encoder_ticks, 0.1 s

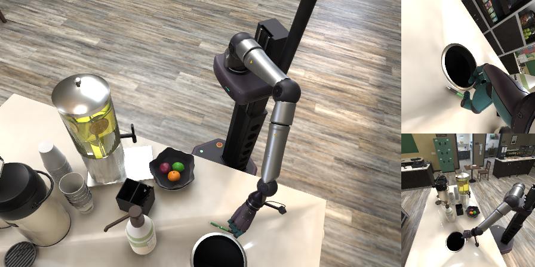R joints -85 81 -25 59 -26 26 66, 349 597 81, 16 -19 -97, 80 60 1, 12, tips 17 28 106, 17 66 107, 6 44 74, -10 40 66, -21 39 59. Torso joints 956. Camera 735 869 1282, -30 -51 -81, -90 43 7
1077,2970,1760,2718,1751,2338,2794,12,17,28,106,17,66,107,6,44,74,-10,40,66,-21,39,59,956

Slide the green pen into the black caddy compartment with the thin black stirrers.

1071,3037,1765,2609,1731,2422,2750,12,17,28,106,17,66,107,6,44,74,-10,40,66,-21,39,59,956
